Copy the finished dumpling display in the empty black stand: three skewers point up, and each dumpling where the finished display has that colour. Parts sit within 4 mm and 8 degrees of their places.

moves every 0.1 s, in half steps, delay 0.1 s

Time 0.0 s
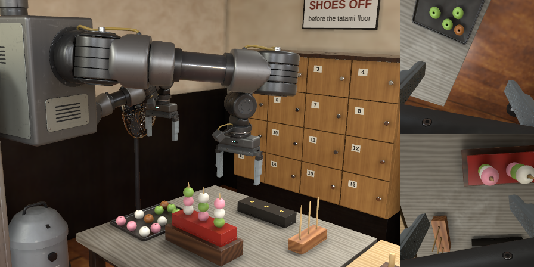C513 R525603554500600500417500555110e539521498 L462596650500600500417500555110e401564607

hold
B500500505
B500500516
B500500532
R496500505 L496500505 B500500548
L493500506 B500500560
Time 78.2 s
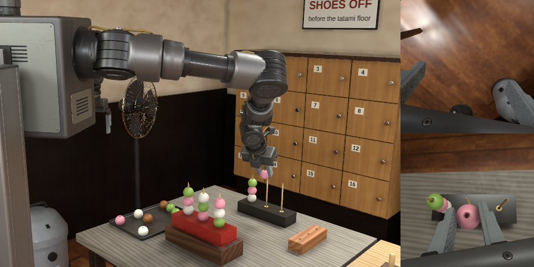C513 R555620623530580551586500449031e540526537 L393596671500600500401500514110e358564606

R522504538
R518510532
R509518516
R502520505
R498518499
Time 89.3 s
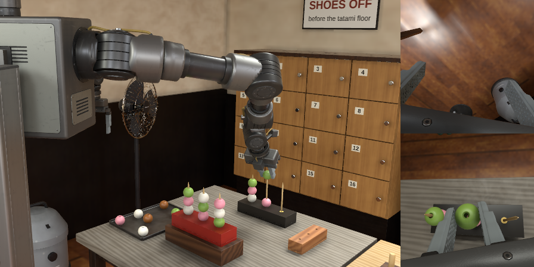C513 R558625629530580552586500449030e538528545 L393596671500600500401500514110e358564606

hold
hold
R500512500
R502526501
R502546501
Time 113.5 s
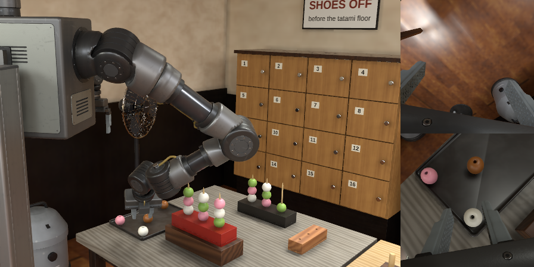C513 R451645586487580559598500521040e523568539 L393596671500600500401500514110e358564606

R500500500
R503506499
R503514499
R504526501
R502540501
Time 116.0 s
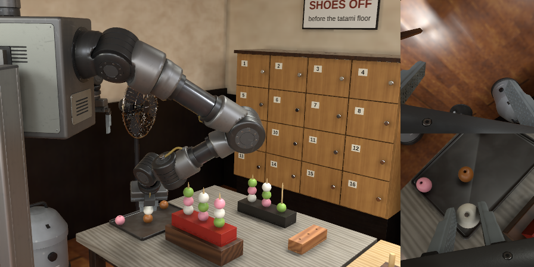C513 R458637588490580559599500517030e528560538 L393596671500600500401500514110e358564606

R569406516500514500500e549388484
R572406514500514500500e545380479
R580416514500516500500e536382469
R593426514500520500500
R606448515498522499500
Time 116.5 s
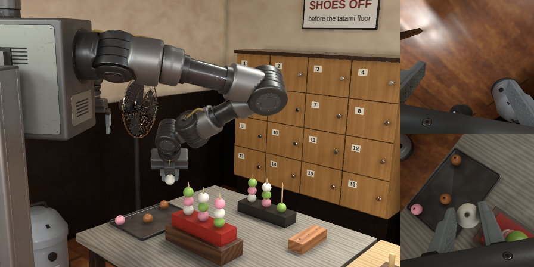C513 R476613592497579561600500505030e540532532 L393596671500600500401500514110e358564606

R614468516498524499500
R619488520498524499500
R620502522498524499500
R617512523498524499500
R615518525500524500500
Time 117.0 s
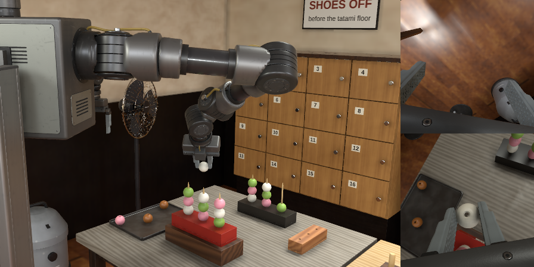C513 R504606597509580559599500485030e543520517 L393596671500600500401500514110e358564606

R615526525501524498500
R616532523501524498500
R618534522500524500500
R618534522500524500500
R618532522500522500500e501502532
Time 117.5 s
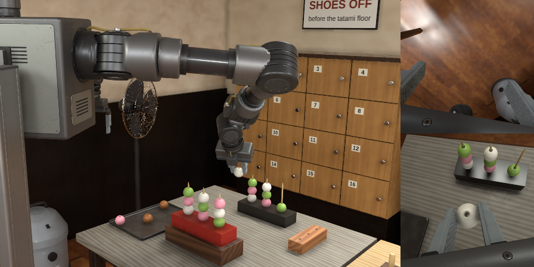C513 R533612603521580556594500465030e543520516 L393596671500600500401500514110e358564606

R616530521501522498500
R607522524501518498500
R592518522501514498500
R568508519
R542504514
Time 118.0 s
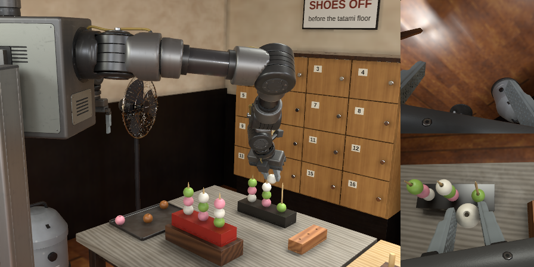C513 R561619609530580552586501450030e542521525 L393596671500600500401500514110e358564606

R519500507
hold
R497500501
hold
hold
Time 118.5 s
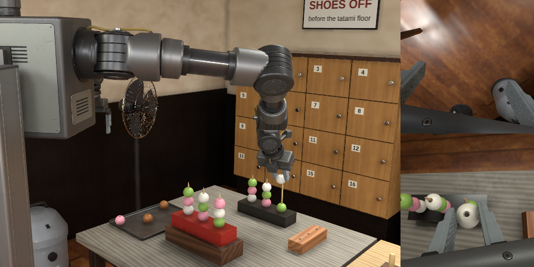C513 R567620611531580552586500449030e542522527 L393596671500600500401500514110e358564606

hold
R504500512
R509500527
R512504537
R512512535
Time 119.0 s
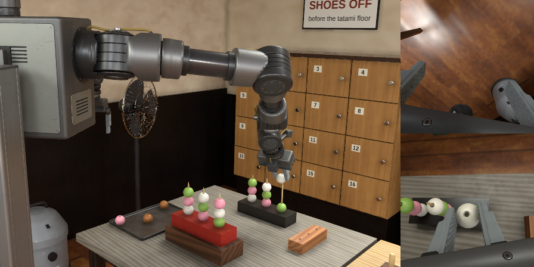C513 R568620615531580552586500449030e541523532 L393596671500600500401500514110e358564606

R509518521
R503520508
R501512498
R499504497
hold
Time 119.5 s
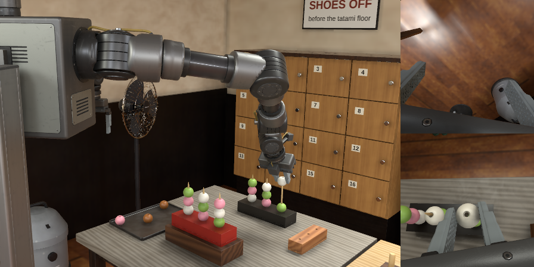C513 R569624618531580552586500449030e540526536 L393596671500600500401500514110e358564606

hold
hold
R502512501
R502526501
R500544500
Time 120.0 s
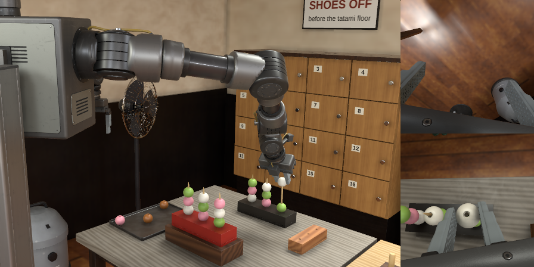C513 R569626618531580552586500449030e540526536 L393596671500600500401500514110e358564606

R500554500
R500558500
R500554500
R500538500e488522525
R500520500500500500515e493510519
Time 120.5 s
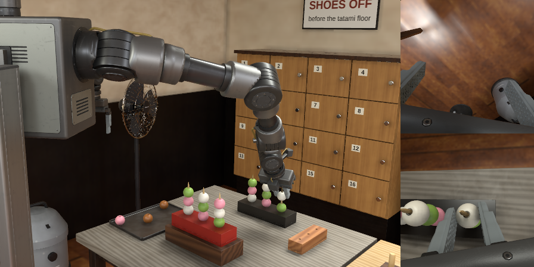C513 R570640618531580552586500449030e537535544 L393596671500600500401500514110e358564606

R498506499e497504507
R499502497
hold
hold
hold
R495492492
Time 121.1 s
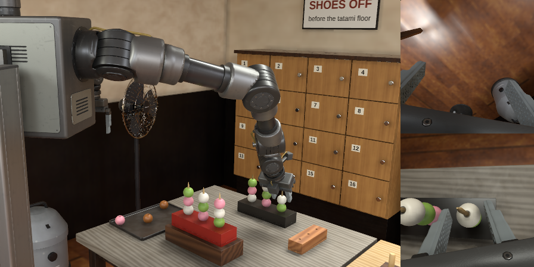C513 R570641618530580552586500449045e536535545 L393596671500600500401500514110e358564606

R486484482500500500495
R471468463
R451458454500498500500
R424460464500492500500
R394474485500486500500
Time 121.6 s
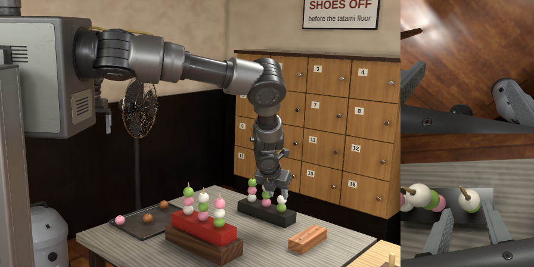C513 R564635612530580552586500449040e540530536 L393596671500600500401500514110e358564606

R381488510500480500500
R380500523500480500500
R379502526500480500500e494508532
R373502524499478502500e491510540
R374500521499478502500e488512543
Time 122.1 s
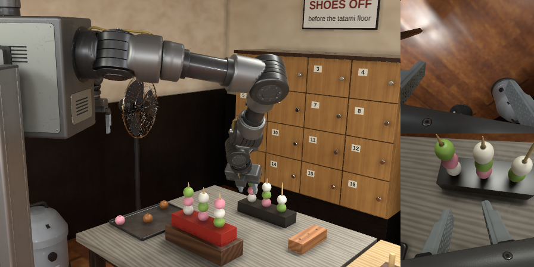C513 R533632614522580556593500464040e540529537 L393596671500600500401500514110e358564606

R376502517500480500500
R376502517500480500500
R377500519500480500500
R378498522500480500500
R374500521500478500500e469522565
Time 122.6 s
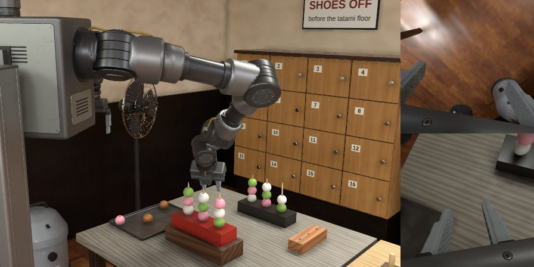C513 R502632618511580559598500482040e535534549 L393596671500600500401500514110e358564606

R375504512500478500500e466522566
R376504504500480500500e463526563
R376510493499480502500e459536557
R375514486499480502500e453542555
R379522475500480500500e451548550
